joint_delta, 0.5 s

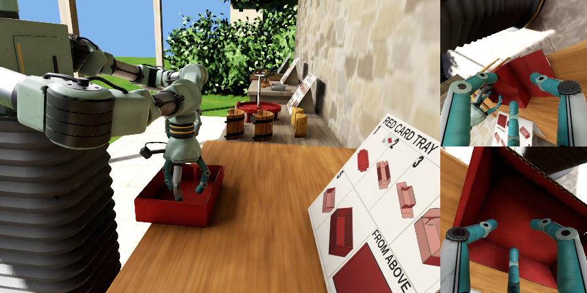R joints 78 20 -89 97 -135 106 134, 480 -45 827, 0 0 -100, 1 100 0, 65, tips 0 -40 146, 35 20 146, -35 20 146. L joints 51 61 -51 113 -106 92 101, 413 217 888, -6 -58 -81, 8 81 -58, 65, tips 0 40 146, 35 -20 147, -35 -20 146. Torso joints 330. Base. Camera 666 -746 1187, -13 94 -31, 99 14 1

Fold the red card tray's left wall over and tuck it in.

R496500499499496495502500t500500500i499500500m500500500 L492511503499511494488501t500500500i500500500m500500500 B500500500
